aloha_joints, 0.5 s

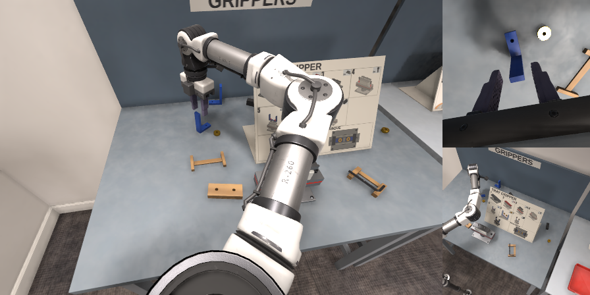R joints 38 105 -91 80 -75 92 91, 826 30 102, 0 0 -100, -75 -66 0, 42. Torso joints 586. Base. Camera 249 -5 527, 67 -5 -74, -7 -100 0
[0.660, 1.830, -1.592, 1.397, -1.315, 1.597, 1.591, 0.38, 0.586, 0.000, 0.000, 0.000]

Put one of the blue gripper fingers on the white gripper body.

[0.664, 1.793, -1.624, 1.421, -1.345, 1.554, 1.603, 0.38, 0.586, 0.000, 0.000, 0.000]
